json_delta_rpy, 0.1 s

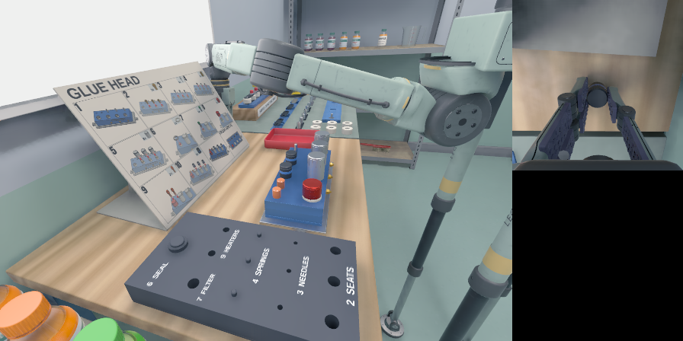R 820 -156 -10, 0 10 -100, 100 1 0, 24. Base. Camera 434 593 277, 30 -82 -48, -95 -31 -6

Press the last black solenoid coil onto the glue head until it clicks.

{"arm": {"position": {"x": -1.3, "y": -1.6, "z": 11.7}, "grip": 0.13}}
